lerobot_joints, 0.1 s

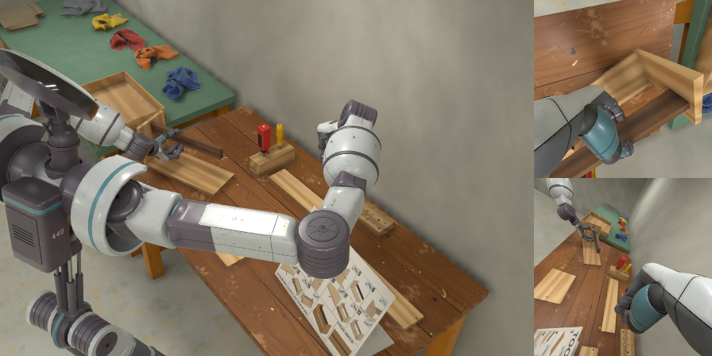R joints 124 82 -105 99 115 -64 -37, 616 -480 434, -1 0 -100, 64 77 -1, 0, tips 14 51 149, 31 56 153, 5 65 155. L joints 100 49 -126 113 4 -54 -73, 738 233 176, 100 -6 0, 0 -2 100, 43, tips 22 -26 153, 29 -90 154, 5 -89 154. Torso joints 540. Base. Camera -608 -969 1500, 65 38 -66, 49 -87 -1
{"right_j1.pos": 123.9, "right_j2.pos": 81.7, "right_j3.pos": -105.1, "right_j4.pos": 99.4, "right_j5.pos": 114.9, "right_j6.pos": -64.2, "right_j7.pos": -36.8, "right_grip.pos": 0, "right_thumb_x.pos": 14.3, "right_thumb_y.pos": 51.0, "right_thumb_z.pos": 148.8, "right_index_x.pos": 30.7, "right_index_y.pos": 56.0, "right_index_z.pos": 152.6, "right_middle_x.pos": 5.5, "right_middle_y.pos": 65.0, "right_middle_z.pos": 155.3, "left_j1.pos": 99.5, "left_j2.pos": 48.7, "left_j3.pos": -125.6, "left_j4.pos": 112.6, "left_j5.pos": 4.3, "left_j6.pos": -54.4, "left_j7.pos": -73.1, "left_grip.pos": 36, "left_thumb_x.pos": 21.8, "left_thumb_y.pos": -26.3, "left_thumb_z.pos": 152.8, "left_index_x.pos": 29.0, "left_index_y.pos": -89.6, "left_index_z.pos": 154.4, "left_middle_x.pos": 5.4, "left_middle_y.pos": -89.3, "left_middle_z.pos": 154.4, "t1.pos": 539.5, "forward.pos": 0.0, "left.pos": 0.0, "turn_left.pos": 0.0}

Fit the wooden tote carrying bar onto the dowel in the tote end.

{"right_j1.pos": 123.9, "right_j2.pos": 81.8, "right_j3.pos": -105.1, "right_j4.pos": 99.4, "right_j5.pos": 114.9, "right_j6.pos": -64.2, "right_j7.pos": -36.8, "right_grip.pos": 0, "right_thumb_x.pos": 14.6, "right_thumb_y.pos": 51.1, "right_thumb_z.pos": 149.3, "right_index_x.pos": 31.9, "right_index_y.pos": 60.5, "right_index_z.pos": 153.8, "right_middle_x.pos": 5.7, "right_middle_y.pos": 63.2, "right_middle_z.pos": 154.3, "left_j1.pos": 98.7, "left_j2.pos": 48.3, "left_j3.pos": -125.6, "left_j4.pos": 112.0, "left_j5.pos": 3.6, "left_j6.pos": -54.6, "left_j7.pos": -72.8, "left_grip.pos": 24, "left_thumb_x.pos": 24.8, "left_thumb_y.pos": -74.2, "left_thumb_z.pos": 134.9, "left_index_x.pos": 28.9, "left_index_y.pos": -56.4, "left_index_z.pos": 143.3, "left_middle_x.pos": 6.2, "left_middle_y.pos": -69.7, "left_middle_z.pos": 147.5, "t1.pos": 539.8, "forward.pos": -0.1, "left.pos": 0.0, "turn_left.pos": 0.0}
